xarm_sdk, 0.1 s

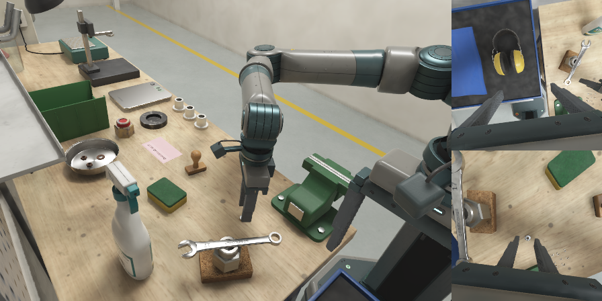R 551 -372 43, 0 0 -100, -59 -81 0, 40. L 631 -63 253, 0 0 -100, 0 -100 0, 128. Camera 937 -59 597, -55 -58 -61, -76 64 8
right.set_servo_cartesian([550.6, -372.2, 42.9, -179.8, -0.1, -36.1])
right.set_gripper_position(266)
left.set_servo_cartesian([631.1, -63.4, 252.9, -179.9, 0.1, 0.1])
left.set_gripper_position(850)

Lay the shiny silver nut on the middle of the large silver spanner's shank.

right.set_servo_cartesian([549.9, -374.6, 32.6, -179.7, 0.0, -36.6])
left.set_servo_cartesian([631.2, -63.3, 252.9, -179.9, 0.1, 0.1])
